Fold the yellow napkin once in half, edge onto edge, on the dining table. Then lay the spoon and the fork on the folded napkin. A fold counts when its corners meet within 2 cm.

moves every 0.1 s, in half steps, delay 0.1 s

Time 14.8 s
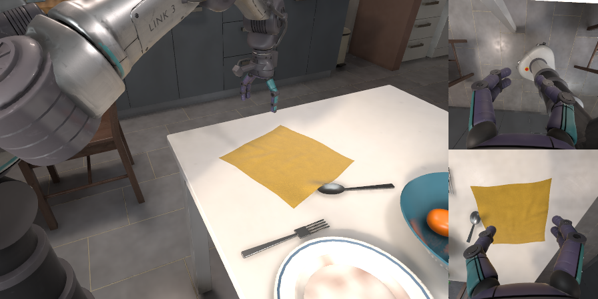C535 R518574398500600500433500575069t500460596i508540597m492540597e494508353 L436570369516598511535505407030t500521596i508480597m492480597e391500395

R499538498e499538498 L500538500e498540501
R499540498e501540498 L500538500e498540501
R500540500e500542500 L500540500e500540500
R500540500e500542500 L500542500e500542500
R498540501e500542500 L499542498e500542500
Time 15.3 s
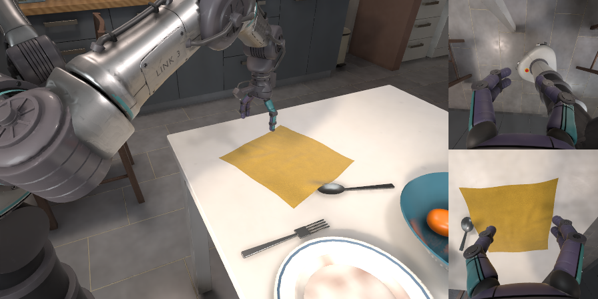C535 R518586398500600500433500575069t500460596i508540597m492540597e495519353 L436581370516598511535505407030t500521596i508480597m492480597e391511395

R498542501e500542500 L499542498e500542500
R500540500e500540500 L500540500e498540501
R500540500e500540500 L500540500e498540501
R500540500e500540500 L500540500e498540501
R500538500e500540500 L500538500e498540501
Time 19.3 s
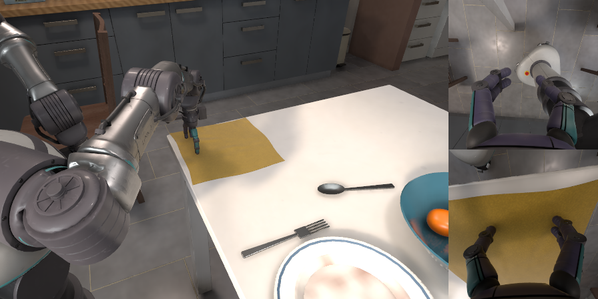C535 R477613420500600500465500594069t500459596i508540597m492540597e470553368 L436601369516598511535505407030t500521596i508480597m492480597e390532394

hold
hold
R502482499
R503462497t500503500i500498500m500498500 L502500499
R513452494t500507500i500495500m500495500 L516500506
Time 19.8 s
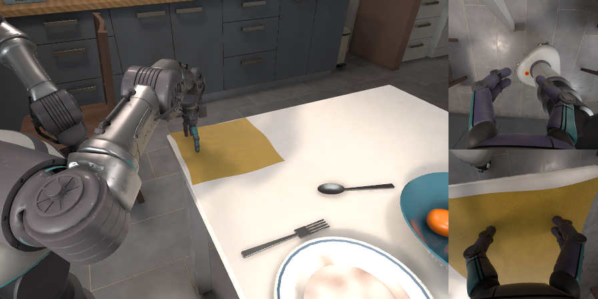C535 R478610420500600500464500593069t500459596i508540597m492540597e470552368 L436601369516598511535505407030t500521596i508480597m492480597e390532394

R530452490502500499500t500510500i500492500m500492500 L532500512
R559468480503500497500t500510500i500490500m500490500 L555500520
R585486471505500495500i500489500m500489500 L574500528
R597494470504500493500t500505500i500488500m500488500 L584500534
R599496467502500493500t500504500i500495500m500495500 L588498534
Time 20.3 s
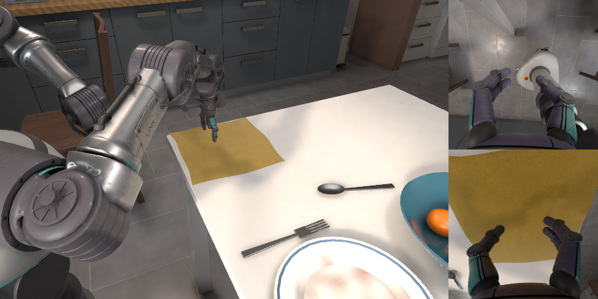C535 R496602415504600503464499593043t500472596i508526597m492526597e479542363 L452601376516598511535505407030t500521596i508480597m492480597e400537393

R599496467503500495500t500505500i500495500m500495500 L590498534
R599496467505500495500t500506500i500496500m500496500 L588500534
R595496468504500493500t500513497i500485497m500485497 L585500533
R586496473502500493500t500501500i500499500m500499500 L579498531
R567498478503500495500t500503500i500498500m500498500 L558498524
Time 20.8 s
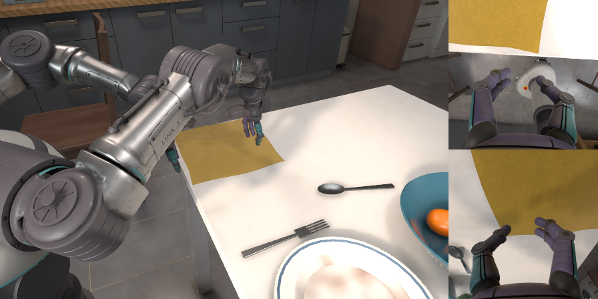C535 R522601406509599506464498593022t500482595i508515596m492515596e491544357 L476601385515598511535505406030t500521596i508480597m492480597e415547386

R545498484t500497501i500505501m500505501 L538498517
R523498492 L519500507
hold
hold
hold
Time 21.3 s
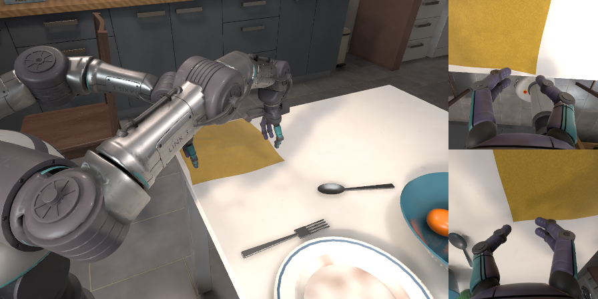C535 R528601404510599507464497593029t500479596i508520597m492520597e494546356 L481601387516598511535505407030t500521596i508480597m492480597e419550383

L500498500
hold
R501506502 L501506502
R501518504501500498500 L505518505499500498500
R503530505 L508530506501500498500
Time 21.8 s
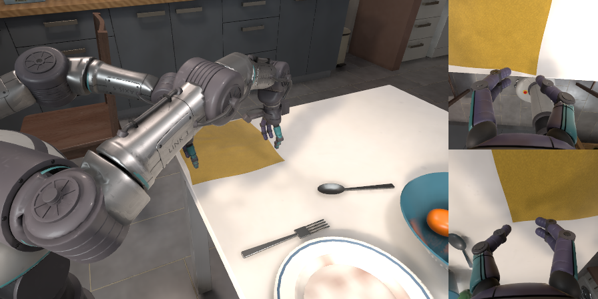C535 R528602404510599507464497593029t500479596i508520597m492520597e494547356 L481602387516598511535505407030t500521596i508480597m492480597e419551383

R506538507 L508538506
R503538505 L507538504501500498500
R501528504501500498500 L505528503
R501520502 L501520502
R500518500 L501518502
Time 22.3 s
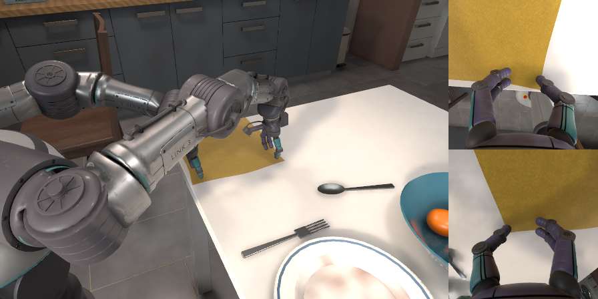C535 R529612406512599508464497593029t500479596i508520597m492520597e494554358 L483611389518598512535505407030t500521596i508480597m492480597e421557382

R500512500 L500514500
R500504500
hold
Rt500501500i500498500m500498500 Lt500499500i500502500m500502500
Rt500505500i500495500m500495500 Lt500495500i500505500m500505500
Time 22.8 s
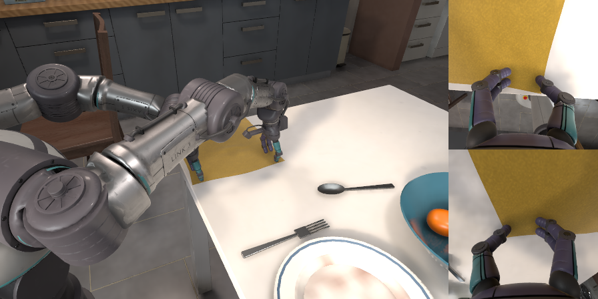C535 R529613406512599508464497593029t500479596i508520597m492520597e494555358 L483613389518598512535505407030t500521596i508480597m492480597e421558382

Rt500508500i500492500m500492500 Lt500492500i500509500m500509500
Rt500511500i500489500m500489500 Lt500489500i500511500m500512500
Rt500508497i500493498m500493498 Lt500492498i500507498m500507498
Rt500522488i500481492m500481492 Lt500478488i500518491m500519492
Rt500530474i500473483m500473483 Lt500470475i500527483m500527484
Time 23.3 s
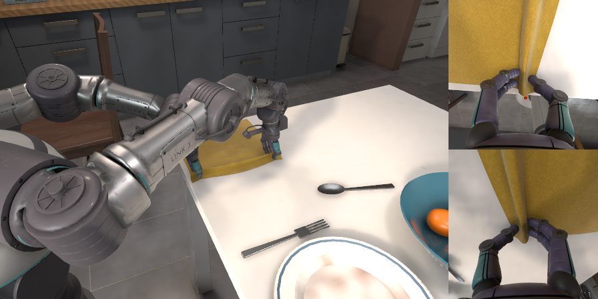C535 R529613406512599508464497593002t500494593i508507595m492507595e494555358 L483613389518598512535505407003t500507593i508493595m492492594e421558382

Rt500527475i500475483m500475483 Lt500473475i500525483m500525484
Rt500520484i500481489m500482489 Lt500480484i500520488m500517490
Rt500515490i500485493m500487493 Lt500484489i500516492m500512494
Rt500512493i500488495m500490495 Lt500488493i500513494m500509496
Rt500510495i500490496m500491496 Lt500489494i500511495m500507497
